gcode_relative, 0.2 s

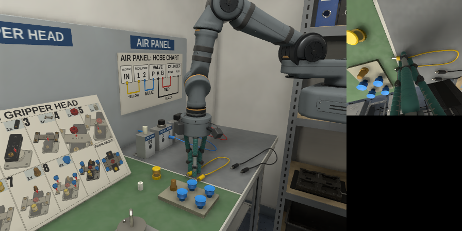R 395 353 15, 0 0 -100, 63 -77 0, 17. Base. Camera -39 897 394, 68 -69 -26, -71 -70 0

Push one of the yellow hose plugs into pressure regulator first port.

G91 G1 X0.7 Y-0.6 Z15.7 A0.0 B0.0 C-0.5 S0.0
